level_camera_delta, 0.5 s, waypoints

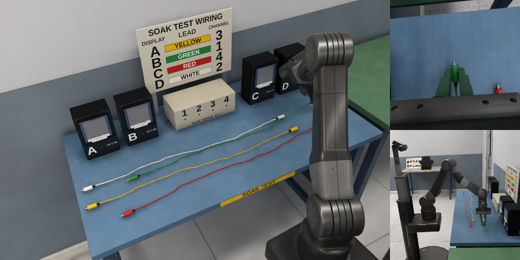R 456 826 1131, 37 91 18, 43 0 -90, 13. Base. Camera 881, -3 65 76, 100 5 0

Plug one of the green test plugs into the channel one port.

R338447439501439500487 B500500500
